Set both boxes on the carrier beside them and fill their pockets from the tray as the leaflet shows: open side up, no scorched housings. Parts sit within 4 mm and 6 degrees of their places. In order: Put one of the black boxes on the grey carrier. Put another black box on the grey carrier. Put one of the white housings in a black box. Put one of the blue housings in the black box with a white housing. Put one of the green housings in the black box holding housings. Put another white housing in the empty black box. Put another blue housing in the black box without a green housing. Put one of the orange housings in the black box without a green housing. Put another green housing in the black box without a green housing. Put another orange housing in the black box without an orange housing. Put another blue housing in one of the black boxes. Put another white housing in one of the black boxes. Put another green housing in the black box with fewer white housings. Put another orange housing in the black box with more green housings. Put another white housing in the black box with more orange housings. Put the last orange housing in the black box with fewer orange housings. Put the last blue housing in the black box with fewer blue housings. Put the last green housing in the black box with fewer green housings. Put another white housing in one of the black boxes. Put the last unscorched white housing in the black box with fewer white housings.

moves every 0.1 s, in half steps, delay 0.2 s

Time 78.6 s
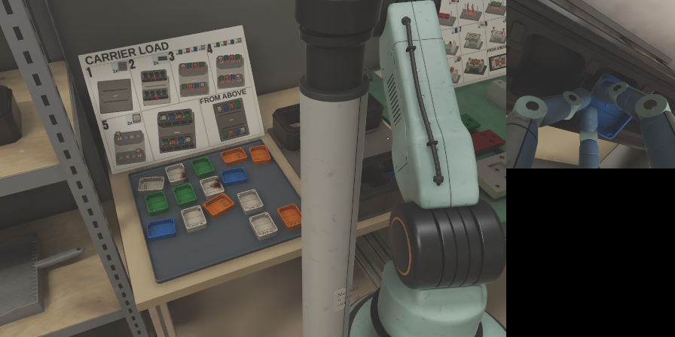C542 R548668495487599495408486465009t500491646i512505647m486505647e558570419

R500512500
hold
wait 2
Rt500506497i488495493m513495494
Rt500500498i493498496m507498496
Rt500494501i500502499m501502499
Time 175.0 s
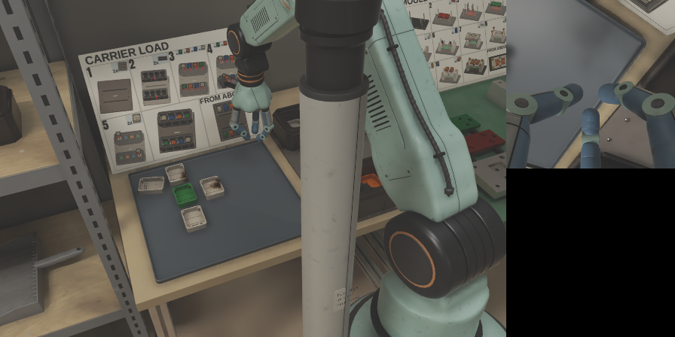C542 R499666462501600501593498536019t500483647i515509646m485509646e534555399

R404508427495500511500
R402508429495500511500
R405510431495500511500
R408514434496498510500
R420522442497498509500
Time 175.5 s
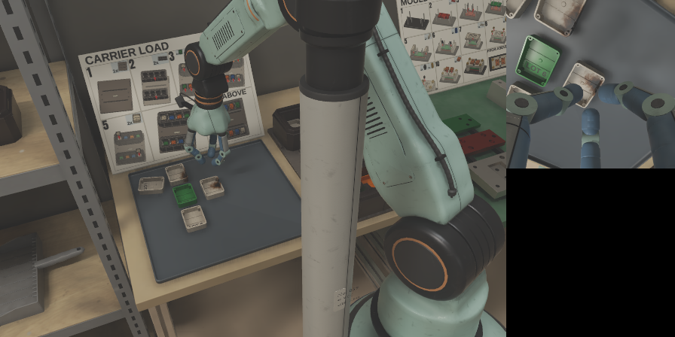C542 R473668442492600497593509536019t500483647i515509646m485509646e525555392

R441532455
R464536471
R484530488
R497520497
hold
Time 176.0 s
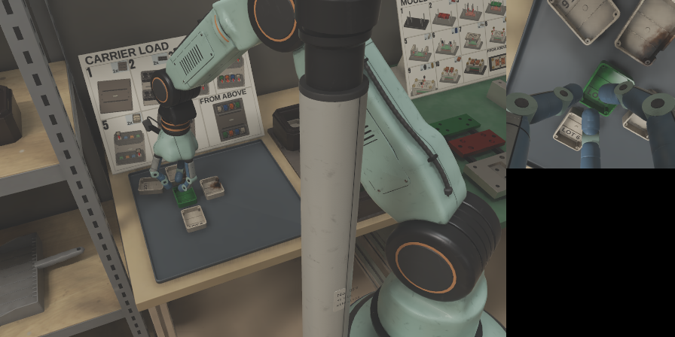C542 R453676428487599495592514537019t500483647i515509646m485509646e516559389

hold
hold
R499508501t500499500i501501500m499500500
R499518501
R499524501
R500526500t500499500
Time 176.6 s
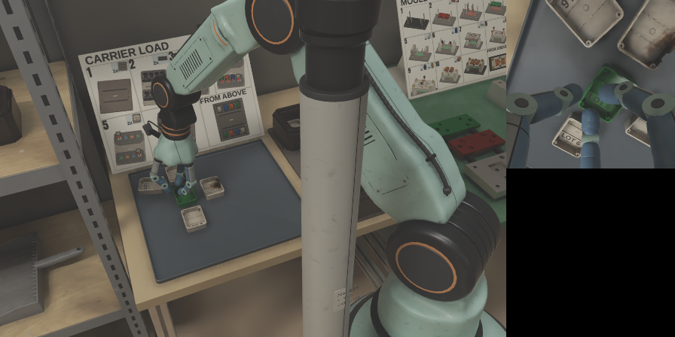C542 R453678428486599495592515537019t500483647i515509646m485509646e515560390

R500522500
R500516500
hold
hold
Ri501500501m499501501
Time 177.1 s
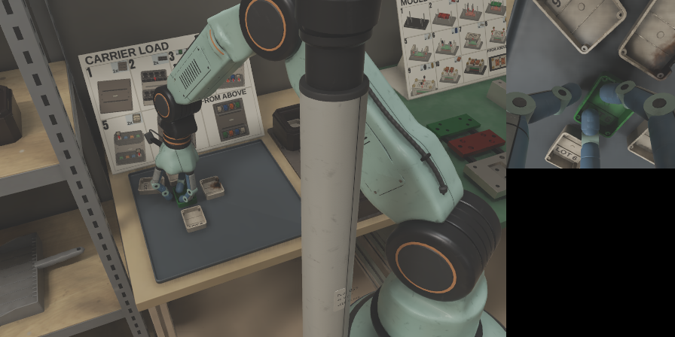C542 R453684428486599495592515536020t500482647i515509646m485509646e512563392

hold
Rt500505500i498498501m503499501
R499502499i497497501m504498501
Rt500505500i496497500m504498500
Rt500505500i495497500m505497500
R500502500t500505500i499500499m501499499
Rt500502500i497499499m502499499
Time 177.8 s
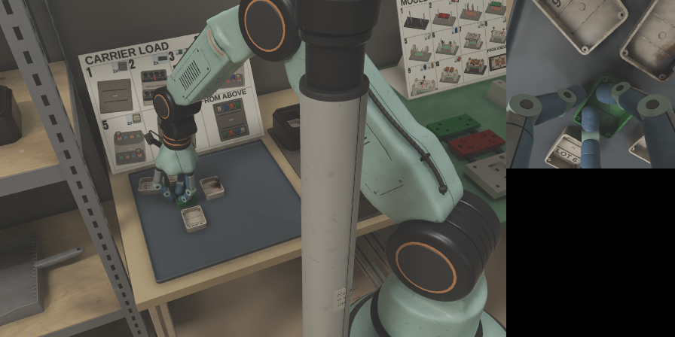C542 R453684428486599495592515537013t500487647i513507647m487507647e512563392

Rt500509495i487493492m513493492
Rt500517489i476487484m523487484
Rt500522485i469483476m531483476
hold
R500500500
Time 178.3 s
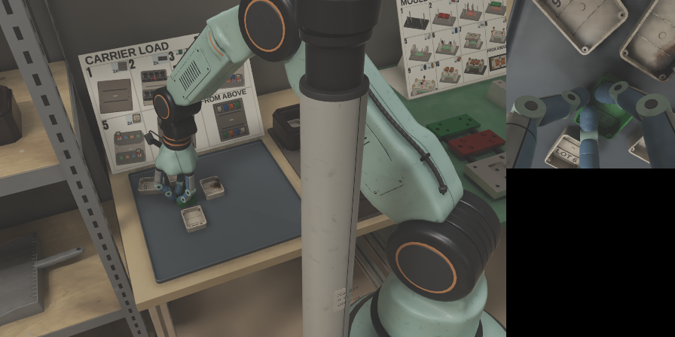C542 R453684428486599495592515537010t500490646i513505647m487505647e512564392

R500490500
R500478500m530485477
R500470500
R500472500
R500482500
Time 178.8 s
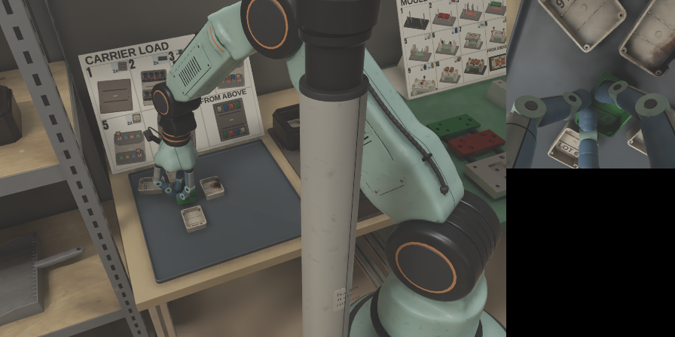C542 R453681428486599495592514537008t500492644i513504647m487504647e513562391

hold
hold
R500500500500502500500
hold
hold
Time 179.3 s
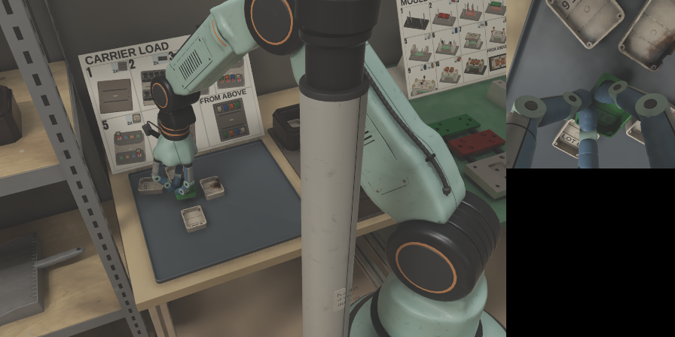C542 R453678428486599495592515536008t500492644i513504647m487504647e514560390

R501486501t500517489i471486479m529486479
R510470504t500515491i473488482m527488482
R536454515t500513492i475489484m525489484
R566448527500500497500t500512493i477490485m523490485
R591464538501500496500i478490486m522490486
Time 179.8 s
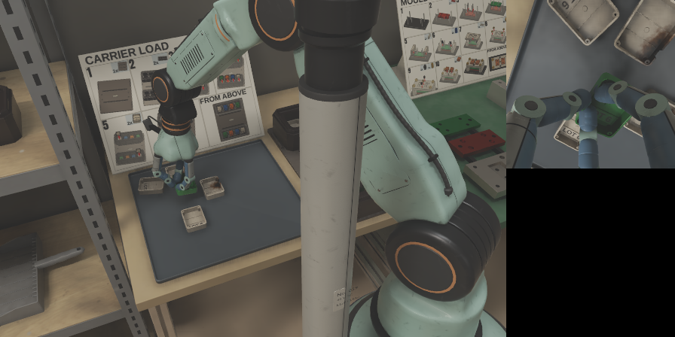C542 R455673429486599495592515536008t500492645i513504647m487504647e516558389

R608484543503500494500t500511494i478490487m522490487
R613494544503500491500i479491487m521491487
R611494543503500491500i479491488m521491488
R610494544503500491500t500510494m520491488
R611492546503500491500i480491488
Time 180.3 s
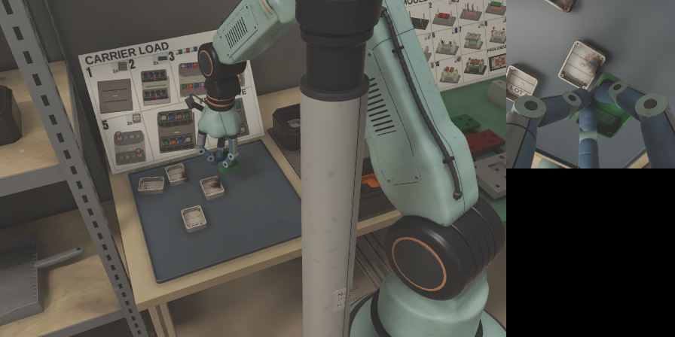C542 R481667439490599497593510536008t500491645i513504647m487504647e530550389

R614494546501500490500
R616494544504500490500
R616498544504500490500
R613500544503500491500
R614498546503500491500
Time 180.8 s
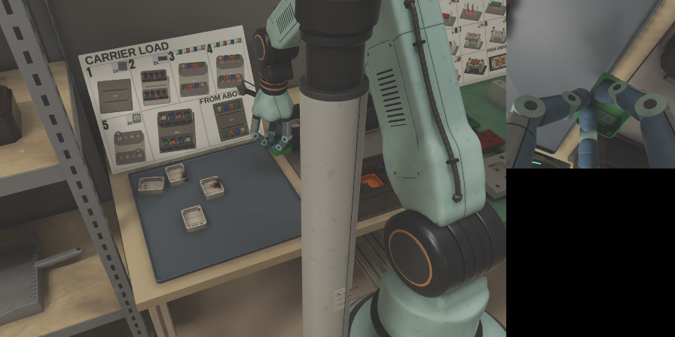C542 R512665451497600499593503536008t500491645i513504647m487504647e541547391

R614496546504500490500
R613496544504500490500
R611498546504500490500
R607496550504500490500
R602496556503500491500
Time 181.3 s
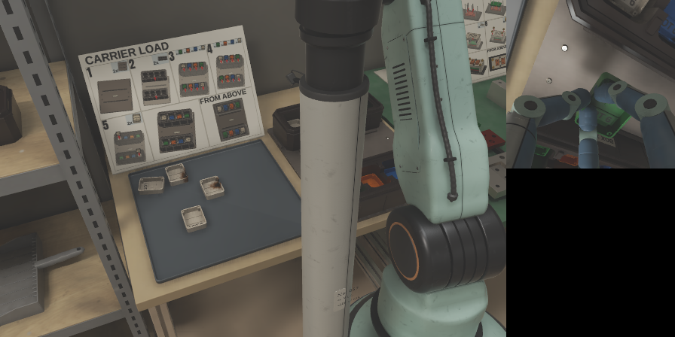C542 R543664463504600502593496536008t500491645i513504647m487504647e551547395

R589496574503500491500
R570500592503500491500
R543502605504500493500
R521502608503500494500
R506508595
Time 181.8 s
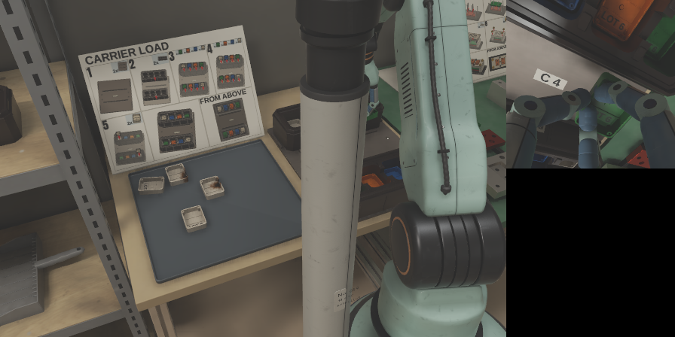C542 R567663482511599503593489536008t500491645i513504647m487504647e559554404

R500514575503500497500
R498518548
R498518526
R499510510
hold
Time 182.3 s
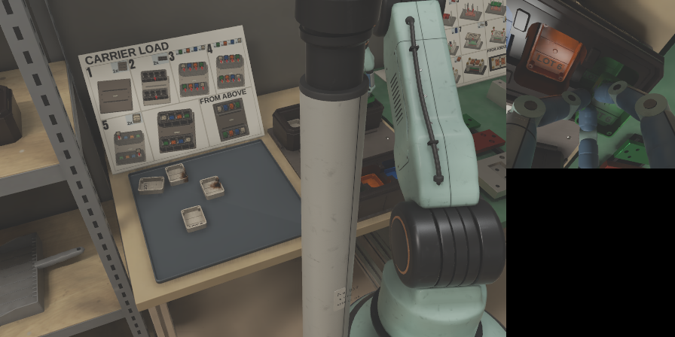C542 R569666502513599504592486535008t500491645i513504647m487504647e560570419

hold
hold
R500514500
R500528497
R499530499
R499522499
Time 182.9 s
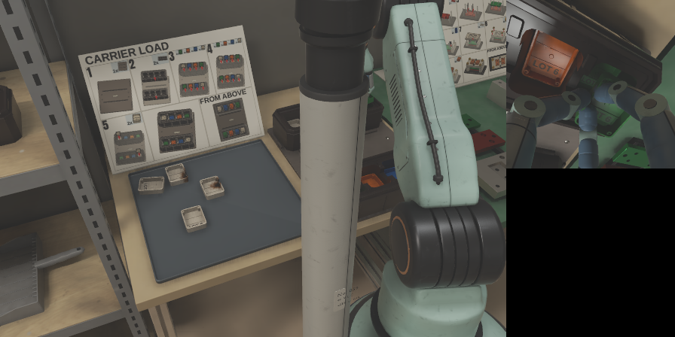C542 R569668503513599505592486535008t500491645i513504647m487504647e560572420

R500512500
hold
hold
Rt500510495i481492489m519492489
Rt500506497i485495492m514495492
Rt500498500i495500497m505500497
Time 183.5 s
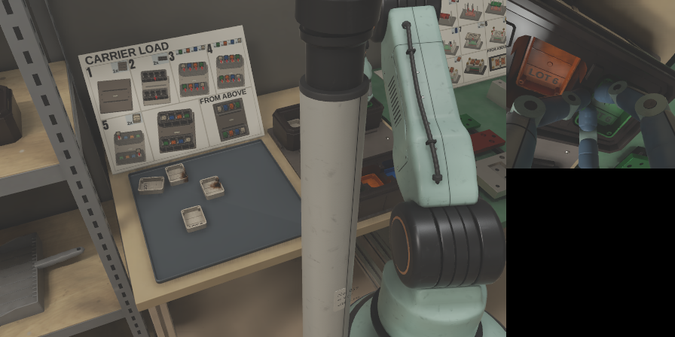C542 R569673503513599505592486535008t500491645i513504647m487504647e560574421

Rt500492501i501504499m499504499
Rt500492502i502504500m498504500
Rt500493501i502504500m498505500
R499498501t500496501m498502500
R499486501t500496501i501501500
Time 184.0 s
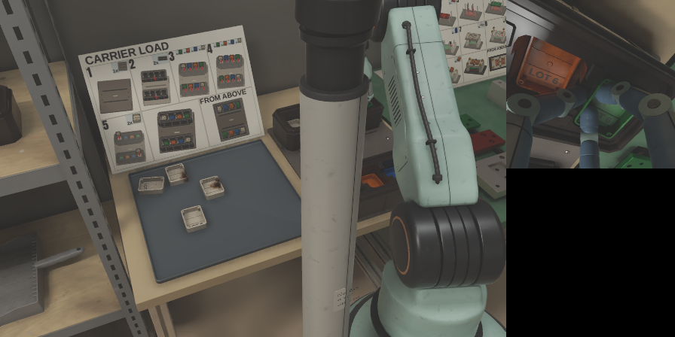C542 R569673503513599505592486535014t500486646i514507646m487507646e560573421

R494470497t500499500
R475456476500496500500t500501500
R451456453499488501500i500499500
R429472432499468504500
R419494423497446506500
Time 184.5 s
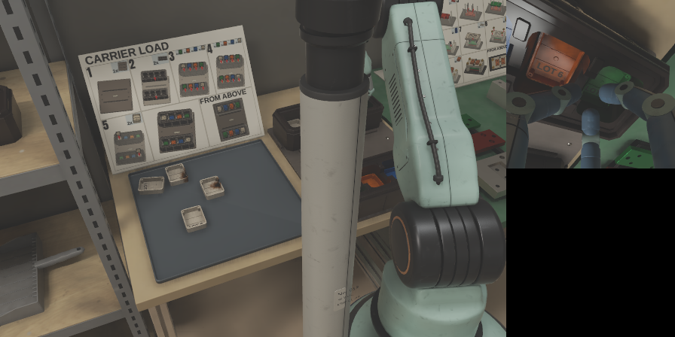C542 R566667501513599505592486536020t500482647i515509647m485509646e559569418

R419502423494428506500
R421502427493418504500
R419504428493414504500
R416504428490412504500
R416502428489412503500
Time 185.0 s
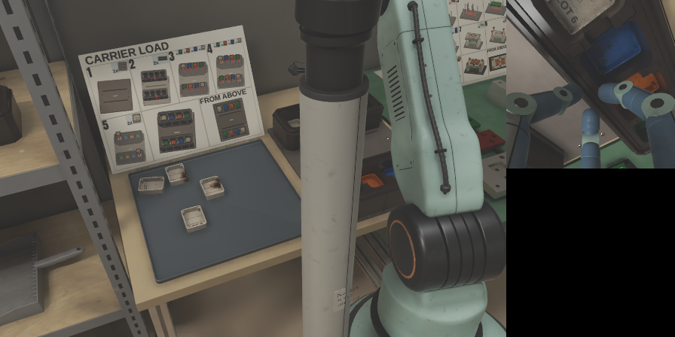C542 R546664482506600508561490578019t500483647i515508647m485509646e552555404

R416502428490414502500
R416504428492412500500
R418504430492412500500
R419506428490412499500
R419504428490414496500
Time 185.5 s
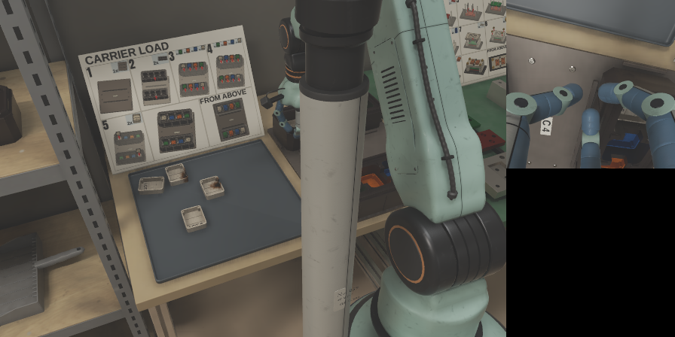C542 R523665462501600502484498599019t500483647i515508647m485509646e545549396

R419502428491414495500
R419504425494414494500
R419504425494414494500
R418500424496412493500
R421500424497412492500
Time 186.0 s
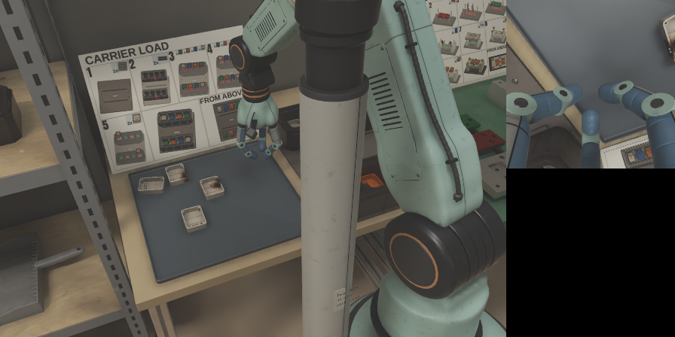C542 R503666444505600497422506562019t500483647i515508647m485509646e535548389

R423504421498414493500
R422512423500428494500
R421520427498444496500
R437536445500468497500
R457548464500486500500
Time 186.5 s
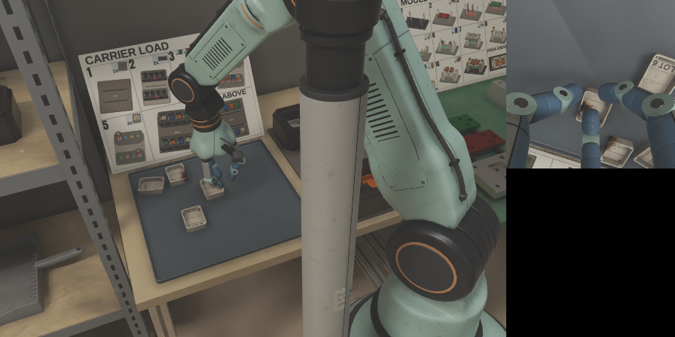C542 R479667421513599504403514480019t500483647i515508647m485509646e524548381

R477544481
R493530493
R499514499
hold
hold
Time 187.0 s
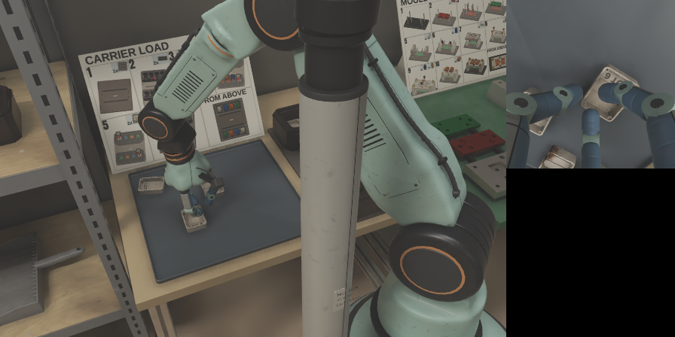C542 R469677412514599506408515465019t500483647i515508647m485509646e514554380

R500508500t500499500i501501500
R499516501
R499524501
R500528500
R500524500
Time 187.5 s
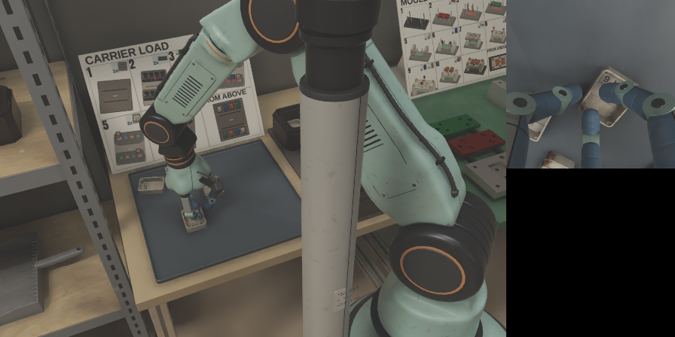C542 R469679412514599505407515465020t500482647i516509647m485509646e513555381

R500514500
hold
Rm499501501
Rm498501501
hold
Rt500505500i497498501m502498501
R500504500m503498501
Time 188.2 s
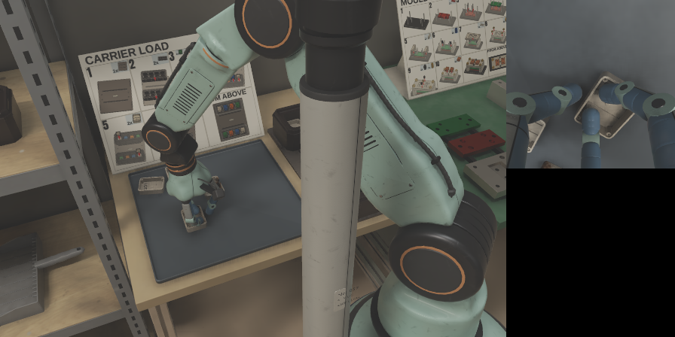C542 R469684413514599505407515465019t500482647i515509646m485509646e511557382

Rt500505500i496498500m503498500
Rt500505500i499499500
Rt500505500m500500499
Rt500501499i498499499m502499499
Rt500508495i488493493m512493493
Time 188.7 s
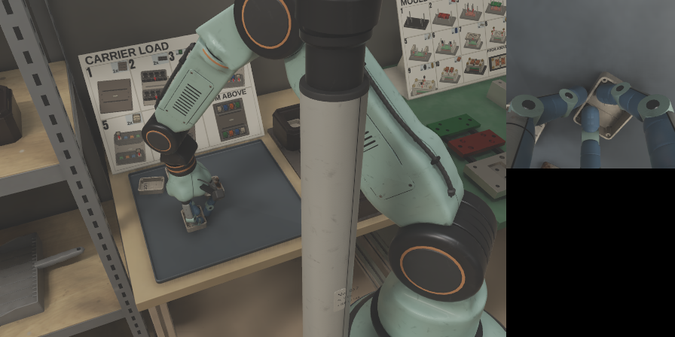C542 R469684412514599505407515465012t500488647i513507647m487507647e511557382

Rt500516490i477487485m523487486
Rt500522486i470483477m530484478
hold
R500500500
R500490500
R500478500
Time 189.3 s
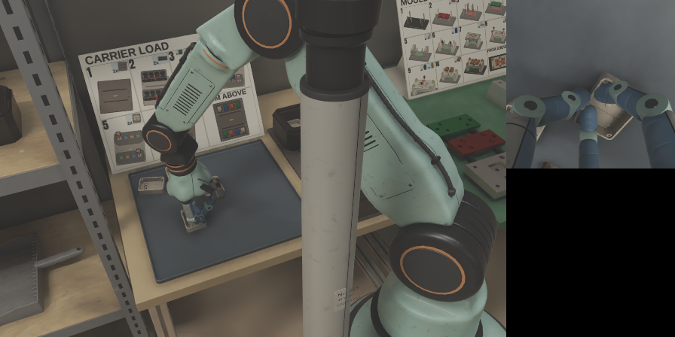C542 R469684413513599505407514465009t500491645i513505647m487505646e511557382

R500472500
R500470500
R500482500
R500494500
hold
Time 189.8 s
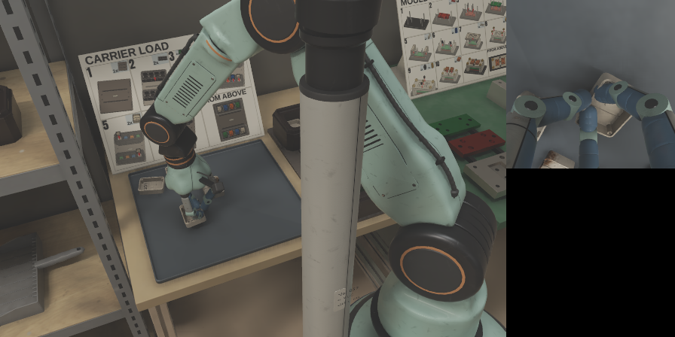C542 R469679413514599505407515465008t500492644i513505647m487505646e514554380

hold
R503484503t500516490i473487481m527488481
R510468510t500514492i475489484m524489484
R530458535499500501500t500513493i477490485m523490485
R551458560499500504500t500512493i478490486m522490486
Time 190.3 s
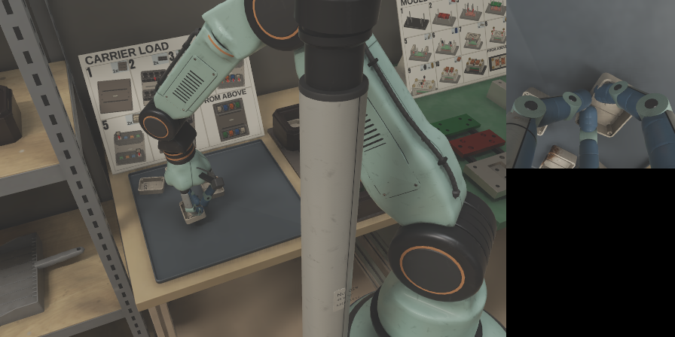C542 R469675413514599505407515465008t500492644i513505647m487505646e515553380

R567470581496500507500t500511494i479491487m521491487
R576484592496500510500i480491488m520491488
R578492594496500510500t500510494
R580492596496500510500
R580492596497500511500i481491489m519492489
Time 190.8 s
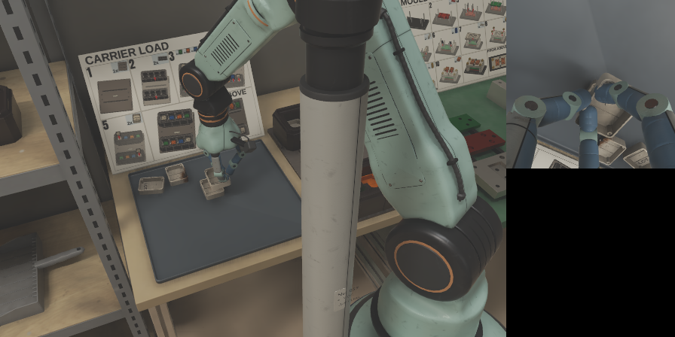C542 R485668432507600502407508465008t500492645i513505647m487505647e527548384

R578490594497500511500t500510495
R579488597496500510500i481492489
R577488599496500510500
R577492599497498511500
R576494595497498511500
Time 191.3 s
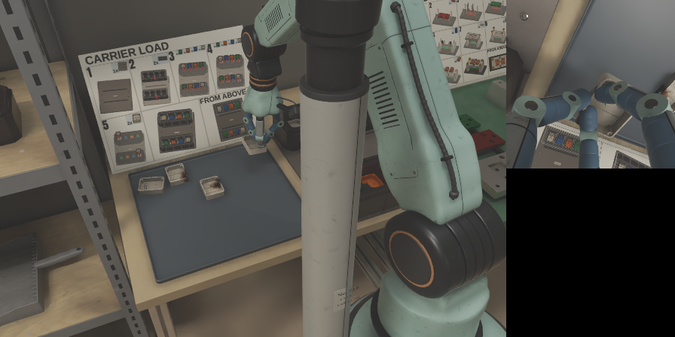C542 R504665455498600499406497465008t500492645i513505647m487505647e538550395

R577492593497500509500
R576492589499500507500
R564500575499500504500
R551508557
R530516535
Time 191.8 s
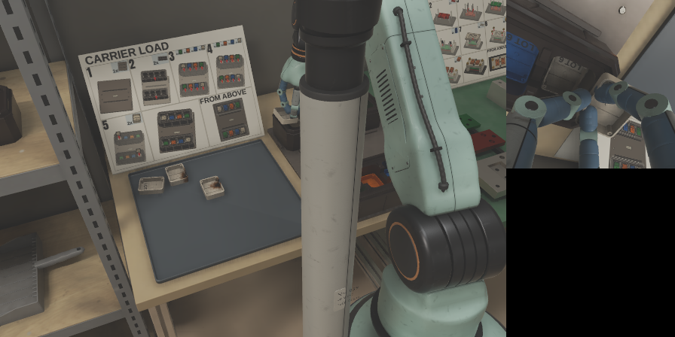C542 R526663482488599495408487464008t500492645i513505647m487505647e548560409

R513518515
R503512503
hold
R500500500501500501500
R500500500
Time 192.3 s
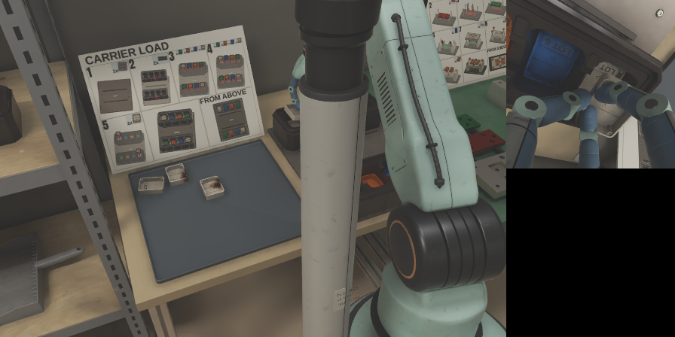C542 R532666489488599495408486464008t500492645i513505647m487505647e551566415

hold
R499502499
R499516499
R500528497
R501530499
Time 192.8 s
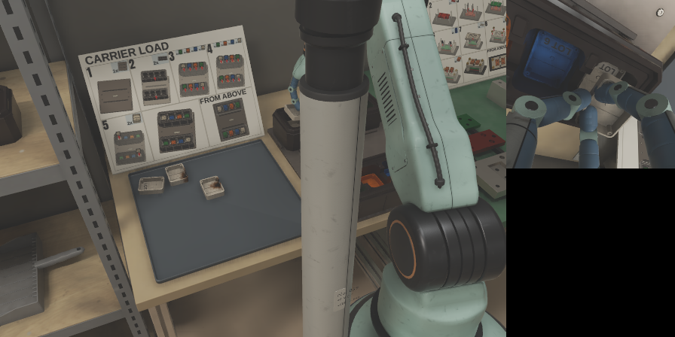C542 R532667489487599495408486464008t500492645i513505647m487505647e551566415

R500524500
hold
R500504500
hold
hold
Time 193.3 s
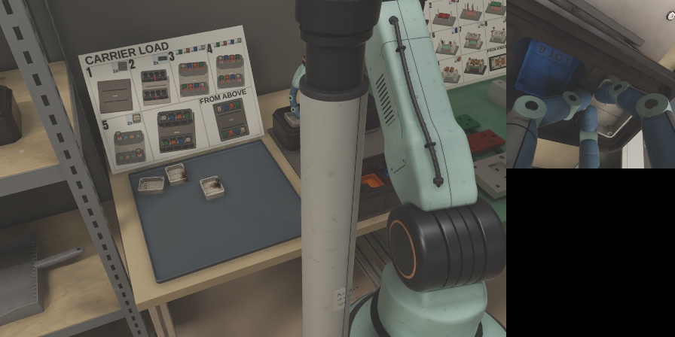C542 R532673489487599495408486464008t500492645i513505647m487505647e551568416

Rt500508495i483493490m517493490
Rt500501498i490497495m510497495
Rt500494501i499502499m501502499
Rt500492502i502504500m498504500
Rt500492502
Rt500495501i502504500m498503500
R500492500t500498500i501501500m499501500
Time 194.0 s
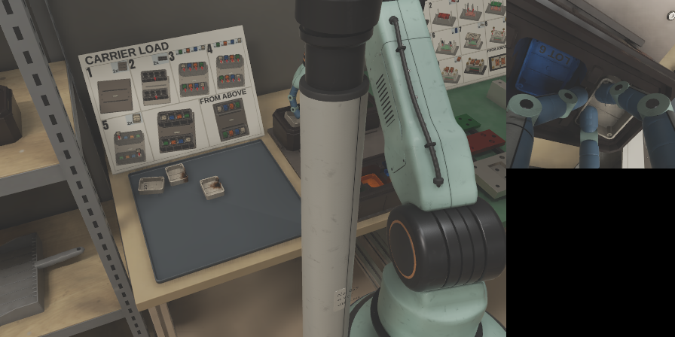C542 R532673489487599495408486464013t500487646i513506646m487506646e551568416

R500480500
R486466492
R457456475500496500500
R426466462500486497500
R404488455501472493500
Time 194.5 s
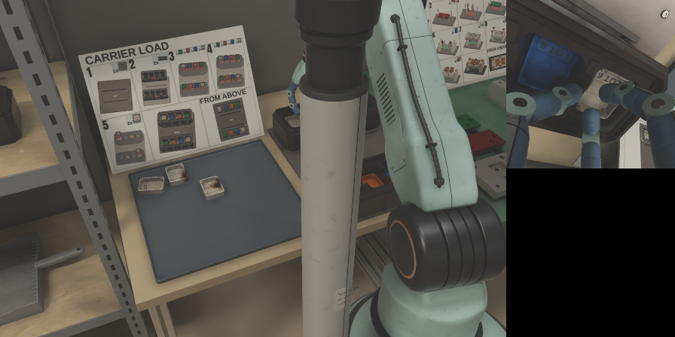C542 R531669488487599495408486464019t500482646i515509646m485509646e551566415

R393504453505460491500
R389508452505454491500
R390506447505450491500
R390508444507448493500
R391508446508450494500
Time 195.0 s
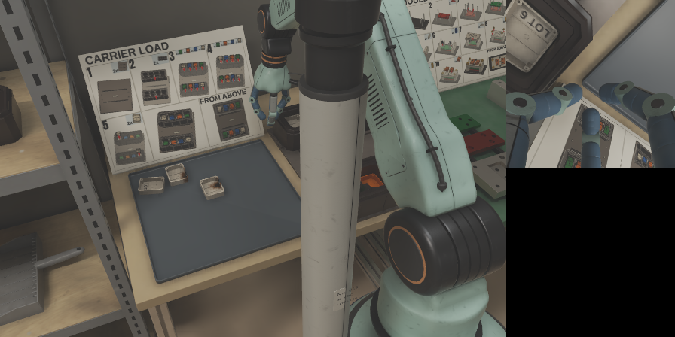C542 R506665476494600496420493440019t500482646i515509646m485509646e538562408

R390508444508450494500
R388508443510450496500
R388508443511448497500
R390510444511448497500
R391512446511450497500
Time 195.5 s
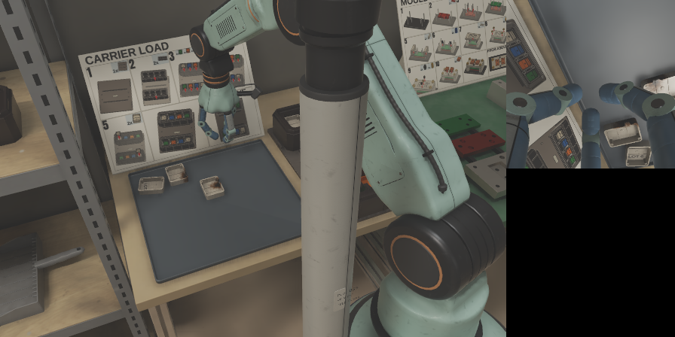C542 R476667462502600503457503410019t500482646i515509646m485509646e523563400

R393512450511454500500
R394512454510460501500
R404518458507470501500
R426530468501484501500
R453534480
